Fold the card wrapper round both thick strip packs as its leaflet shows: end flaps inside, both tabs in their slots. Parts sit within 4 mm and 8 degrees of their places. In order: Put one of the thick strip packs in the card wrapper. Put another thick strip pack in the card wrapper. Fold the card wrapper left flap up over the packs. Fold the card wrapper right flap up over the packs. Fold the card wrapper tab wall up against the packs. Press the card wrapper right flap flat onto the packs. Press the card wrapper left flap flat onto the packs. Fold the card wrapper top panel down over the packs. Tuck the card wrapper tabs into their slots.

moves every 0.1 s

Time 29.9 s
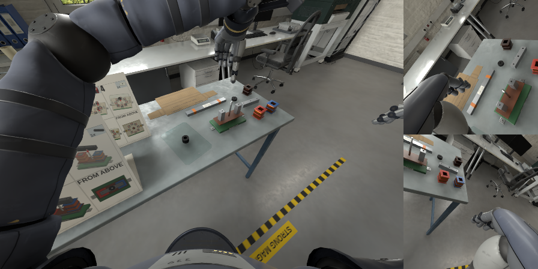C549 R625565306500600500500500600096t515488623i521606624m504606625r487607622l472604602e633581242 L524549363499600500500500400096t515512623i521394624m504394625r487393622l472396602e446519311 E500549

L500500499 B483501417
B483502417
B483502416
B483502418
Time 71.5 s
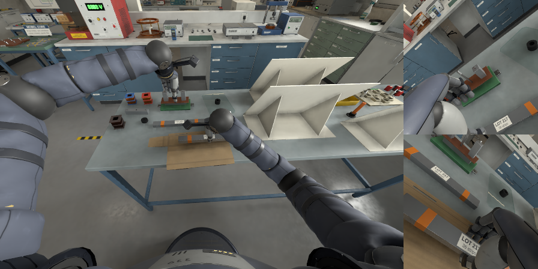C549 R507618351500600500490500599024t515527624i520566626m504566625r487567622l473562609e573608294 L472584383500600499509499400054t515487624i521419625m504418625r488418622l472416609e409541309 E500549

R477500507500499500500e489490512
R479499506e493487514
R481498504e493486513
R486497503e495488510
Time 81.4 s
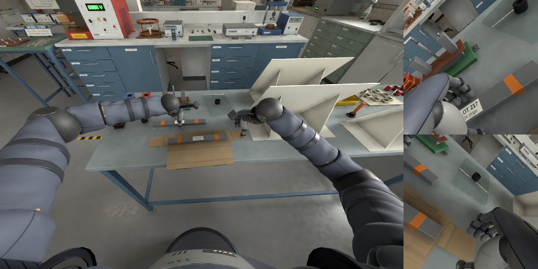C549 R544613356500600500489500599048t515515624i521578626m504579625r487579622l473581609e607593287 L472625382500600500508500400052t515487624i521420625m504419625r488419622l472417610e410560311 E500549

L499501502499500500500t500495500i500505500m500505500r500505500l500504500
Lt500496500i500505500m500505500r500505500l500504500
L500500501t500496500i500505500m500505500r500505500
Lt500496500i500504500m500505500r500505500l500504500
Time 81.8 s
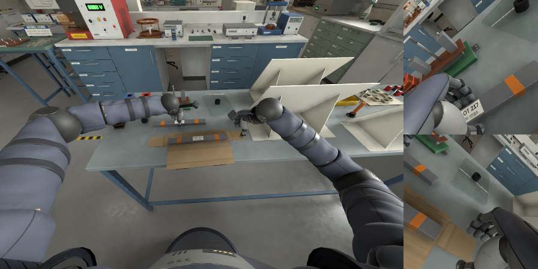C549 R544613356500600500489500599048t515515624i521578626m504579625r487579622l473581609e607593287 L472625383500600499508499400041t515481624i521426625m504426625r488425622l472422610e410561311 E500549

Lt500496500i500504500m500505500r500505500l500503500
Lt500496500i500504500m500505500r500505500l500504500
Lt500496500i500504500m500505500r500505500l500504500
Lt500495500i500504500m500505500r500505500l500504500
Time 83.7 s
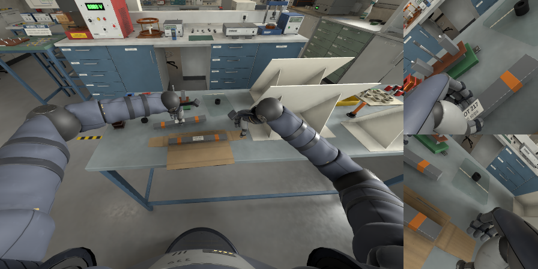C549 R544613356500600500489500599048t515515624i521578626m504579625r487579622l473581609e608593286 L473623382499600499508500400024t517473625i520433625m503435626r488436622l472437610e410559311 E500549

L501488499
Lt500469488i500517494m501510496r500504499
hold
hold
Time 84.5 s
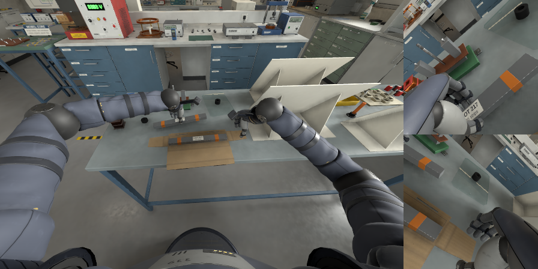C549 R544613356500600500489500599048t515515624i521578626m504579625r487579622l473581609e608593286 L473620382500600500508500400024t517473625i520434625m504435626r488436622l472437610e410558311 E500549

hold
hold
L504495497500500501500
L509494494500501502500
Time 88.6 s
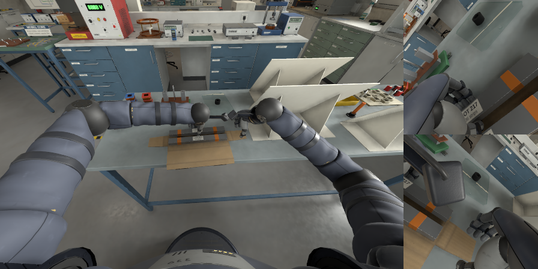C549 R544613356500600500489500599048t515515624i521578626m504579625r487579622l473581609e607593287 L496625367489599499505499400033t516478625i520429625m504430626r487430622l472432610e427559317 E500549

Li500498500
Lt499500500i501500500
hold
Lt500499500l501500500
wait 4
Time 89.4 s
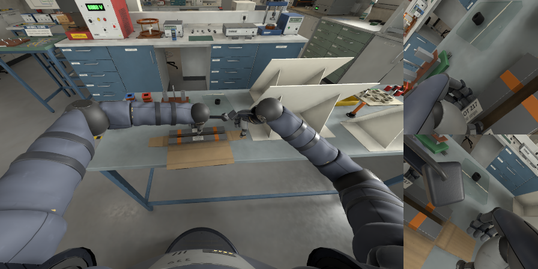C549 R544613356500600500489500599048t515515624i521578626m504579625r487579622l473581609e607593287 L496625367489599499505499400035t515478625i521428625m504428626r487428622l473426610e427559317 E500549

L500500501
hold
hold
hold
L500499501497500499500
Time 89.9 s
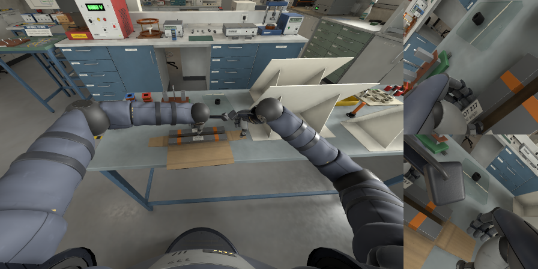C549 R544613356500600500489500599048t515515624i521578626m504579625r487579622l473581609e607593287 L496625367489599499505499400035t515478625i521428625m504428626r487428622l473426610e427560317 E500549

L499498501494499498500
L499497502491498497500
L499496503489498496500m500501499
L500497503488498495500
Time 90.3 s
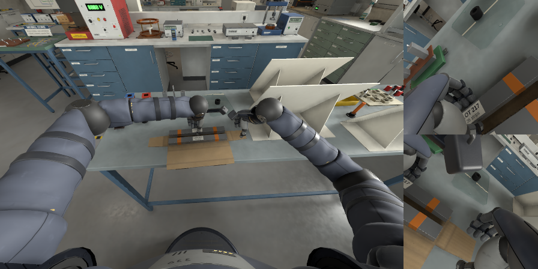C549 R544613356500600500489500599048t515515624i521578626m504579625r487579622l473581609e607593287 L496624368493599486507486401035t515478625i521428625m504428626r487428622l473426610e427559317 E500549

L500497503488497495500
L499498502488497496500
L499498501489498497500
L499499501491498497500
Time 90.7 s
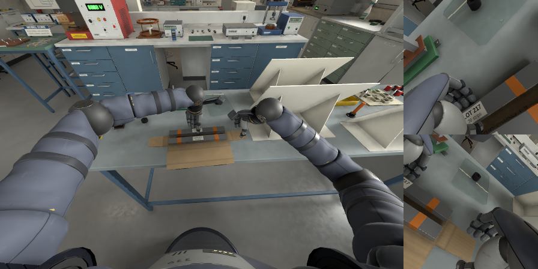C549 R544613356500600500489500599048t515515624i521578626m504579625r487579622l473581609e607593287 L496623368501595468509468406034t515478625i521428625m504429625r487428622l473426610e429560317 E500549

L499500501492498497500
L499500500
L500499498
L500499496
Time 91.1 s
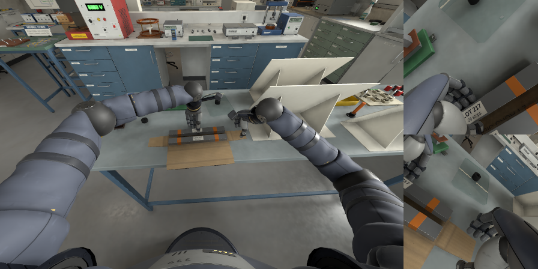C549 R544613356500600500489500599048t515515624i521578626m504579625r487579622l473581609e607593287 L496623368504592461510461409034t515478625i521428625m504429625r487428622l473426610e430561317 E500549

L500500495
L500501495
L500501495
L500501494i500502500
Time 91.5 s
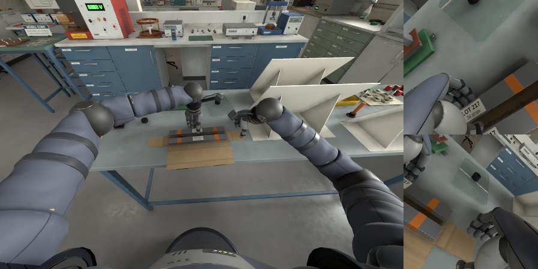C549 R544613356500600500489500599048t515515624i521578626m504579625r487579622l473581609e607593287 L496623366504592462510461408036t515478625i521427625m504427625r487428622l473426610e429560317 E500549

L501501493i499503500m501502500
L501501492
L501501492i499504500m501503501
L502501493m500503500
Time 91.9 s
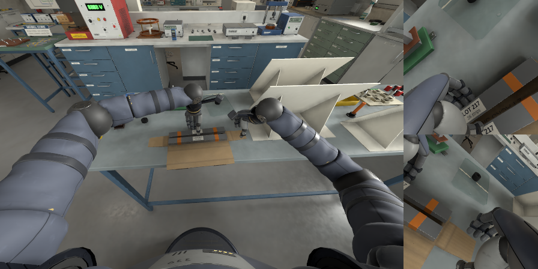C549 R544613356500600500489500599048t515515624i521578626m504579625r487579622l473581609e607593287 L496623364504592462510462408036t515478625i521427626m504427626r487428622l473426610e428560317 E500549

L502501494i500505500m500503500
L501501494i500505499m500503499
L501501494
Li501504499
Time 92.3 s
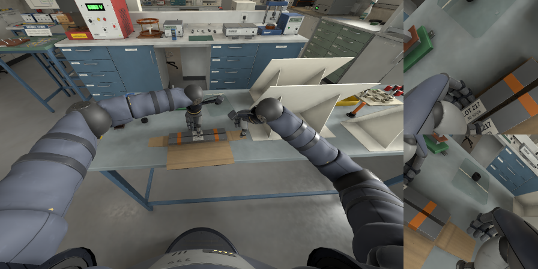C549 R544613356500600500489500599048t515515624i521578626m504579625r487579622l473581609e607593287 L496623363504592462510462408034t515478625i521429626m504428626r487428622l473426610e427561316 E500549

hold
hold
L501500497m499502499
L501500496499501500500
L500500496
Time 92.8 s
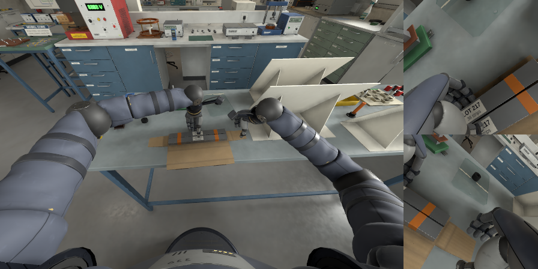C549 R544613356500600500489500599048t515515624i521578626m504579625r487579622l473581609e607593287 L496623362503592461509461408034t515478625i522429625m504429625r487428622l473426610e427561316 E500549

L500500496500501500500i499503499m500502500
L500500496500501500500
L500499496
L500499497499501500500
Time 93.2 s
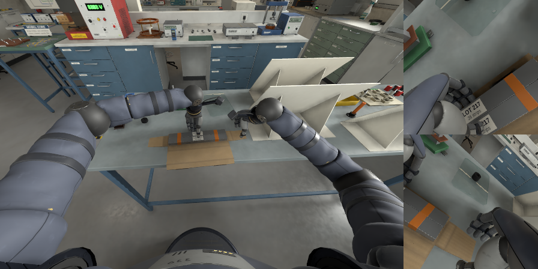C549 R544613356500600500489500599048t515515624i521578626m504579625r487579622l473581609e607593287 L496623361503592461508461408035t515478625i521428625m504428626r487428622l473426610e427560316 E500549

hold
Li500504500
hold
L500499498500500500500
L499492501502499500500i500505499m501503499
L497485505503498500500
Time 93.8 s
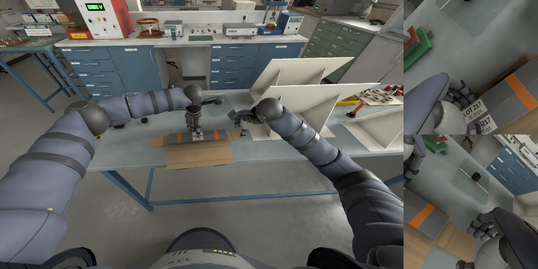C549 R544613356500600500489500599048t515515624i521578626m504579625r487579622l473581609e607593287 L496622362503592462509462408034t515478625i521429625m504429625r487428622l473426610e426560316 E500549

L493484503504498500500
L488488499505499501500i500499500m500499500
L479491494506500501500i500496501m499498501
L471492491507500500500
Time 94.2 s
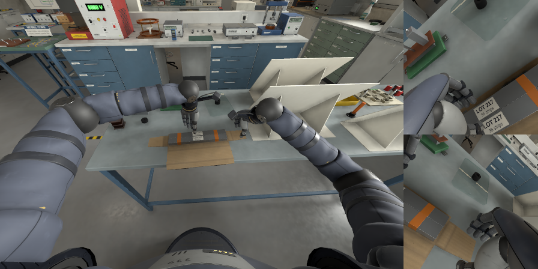C549 R544613356500600500489500599048t515515624i521578626m504579625r487579622l473581609e607593287 L490616362502595469510469405032t515478625i521431625m504430625r487428622l473426610e419556315 E500549

L464494490507500500500
L460497490507500501500
L460499490507500501500
L461500490507500501500
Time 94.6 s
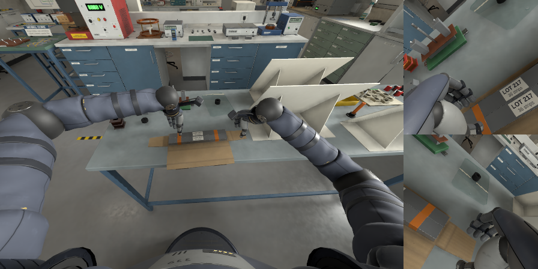C549 R544613356500600500489500599048t515515624i521578626m504579625r487579622l473581609e608593287 L473614358502598481511481402034t515478625i521429626m504429626r487428622l473426610e402555307 E500549

L463500491507500501500
L464501492506500501500
L464502493506500501500
L466503494506500501500
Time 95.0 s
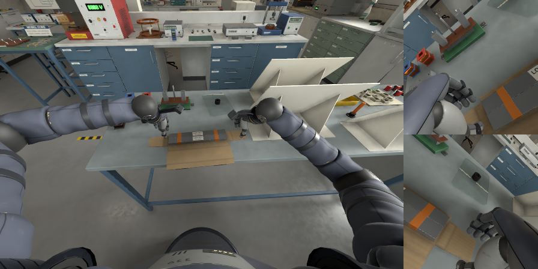C549 R544613356500600500489500599048t515515624i521578626m504579625r487579622l473581609e607593287 L457615355501600491511491401034t515478625i521429626m504429626r487428622l473426610e388555296 E500549

L468503495505500501500
L471503496504500501500
L476502496504500500500
L481501495503500500500
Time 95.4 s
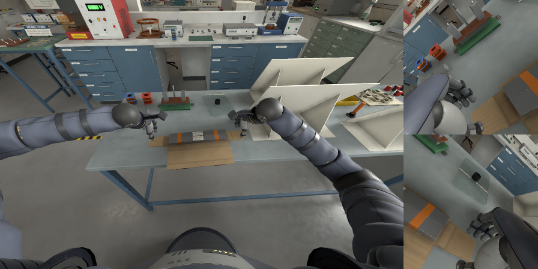C549 R544613356500600500489500599048t515515624i521578626m504579625r487579622l473581609e608593287 L445616353500600498511498401034t515478625i521429626m504429626r487428622l473426610e379556286 E500549

L489501497
hold
L500500500
hold
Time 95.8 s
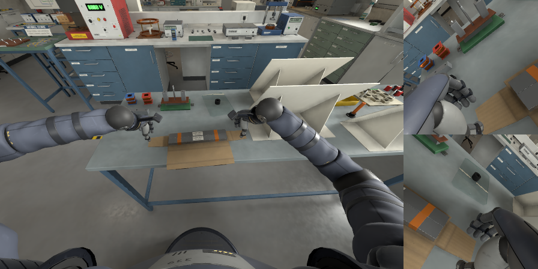C549 R544613356500600500489500599048t515515624i521578626m504579625r487579622l473581609e607593287 L441616352500600500511500401034t515478625i521429626m504429626r487428622l473426610e377556283 E500549

hold
Rt500497501i500505501m500495498r500499499
Rt500489501i498513501m500483489r501486494l501493500
Rt500480500i496520500m501470471r502466476l503476492
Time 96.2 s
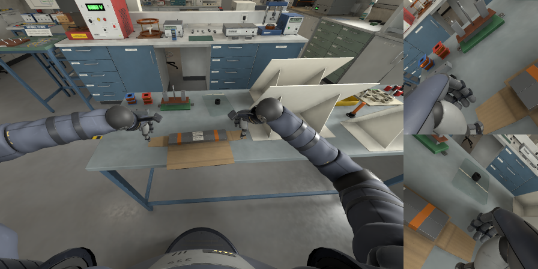C549 R544613356500600500489500599053t515509625i520587627m504566618r488570618l474576609e607593287 L441616352500600500511500401034t515478625i521429626m504429626r487428622l473426610e377556283 E500549

Rt500477498i495519498m502472458r502464458l506461473
Rt500483498i496515497m502485465r503478456l505467456
Rm501495479r502493472l503485461
Rm500499492
